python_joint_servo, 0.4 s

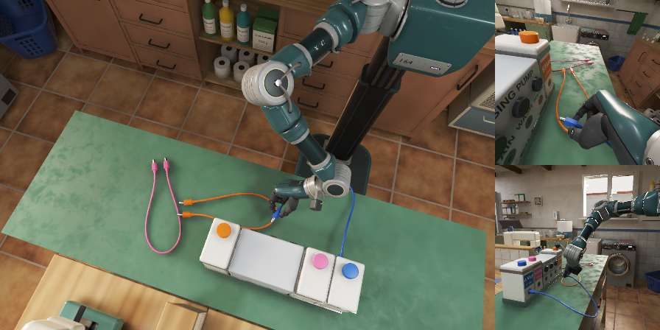R joints 90 34 -129 103 -127 91 14, 531 -241 951, 48 -11 -87, -23 -97 0, 5, tips 16 32 124, 16 58 125, 6 45 63, -10 43 56, -22 42 51. Torso joints 828. Base. Camera 815 -252 1945, -37 -11 -92, -30 96 0
arm.servo_j([1.566, 0.597, -2.250, 1.789, -2.209, 1.593, 0.250])
arm.gripper.move(0.005)
arm.move_thumb(0.016, 0.032, 0.124)
arm.move_index(0.016, 0.058, 0.125)
arm.move_middle(0.006, 0.045, 0.063)
arm.move_ring(-0.010, 0.043, 0.056)
arm.move_little(-0.022, 0.042, 0.051)
torso.move(0.828)
base.move(0.000, 0.000, 0.000)

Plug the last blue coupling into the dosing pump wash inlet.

arm.servo_j([1.577, 0.634, -2.264, 1.772, -2.344, 1.466, 0.052])
arm.gripper.move(0.000)
arm.move_thumb(0.017, 0.051, 0.117)
arm.move_index(0.019, 0.039, 0.117)
arm.move_middle(0.006, 0.044, 0.063)
arm.move_little(-0.022, 0.042, 0.050)
